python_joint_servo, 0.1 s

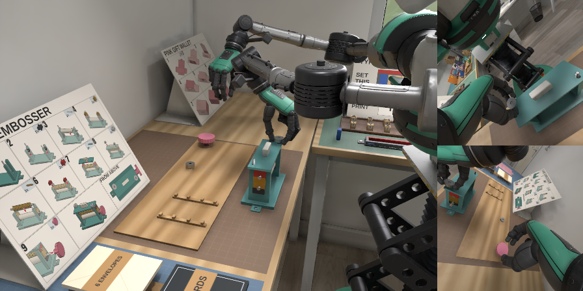R joints 69 66 -44 86 103 -78 -47, 552 -341 913, 0 1 -100, 50 87 1, 28, tips 15 25 124, 23 69 126, 6 68 126, -10 40 66, -21 39 60. L joints 98 -16 -92 53 118 -111 -125, 393 -133 864, -1 0 -100, 95 -32 -1, 19, tips 15 -28 124, 24 -63 125, 7 -62 125, -10 -42 56, -21 -42 51. Torso joints 181. Base. Camera 459 859 1295, 9 -90 -42, -99 -10 1
right.servo_j([1.204, 1.160, -0.772, 1.496, 1.805, -1.364, -0.823])
right.gripper.move(0.028)
right.move_thumb(0.015, 0.025, 0.124)
right.move_index(0.023, 0.069, 0.126)
right.move_middle(0.006, 0.068, 0.126)
right.move_ring(-0.010, 0.040, 0.066)
right.move_little(-0.021, 0.039, 0.060)
left.servo_j([1.714, -0.273, -1.599, 0.918, 2.057, -1.931, -2.189])
left.gripper.move(0.019)
left.move_thumb(0.015, -0.028, 0.124)
left.move_index(0.024, -0.063, 0.125)
left.move_middle(0.007, -0.062, 0.125)
left.move_ring(-0.010, -0.042, 0.056)
left.move_little(-0.021, -0.042, 0.051)
torso.move(0.181)
base.move(0.000, 0.000, 0.000)

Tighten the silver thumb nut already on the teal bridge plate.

right.move_thumb(0.014, 0.024, 0.124)
left.servo_j([1.694, -0.196, -1.566, 0.995, 2.082, -1.835, -1.978])
left.gripper.move(0.022)
left.move_thumb(0.015, -0.027, 0.124)
left.move_index(0.024, -0.065, 0.125)
left.move_middle(0.006, -0.063, 0.125)
left.move_little(-0.021, -0.041, 0.051)
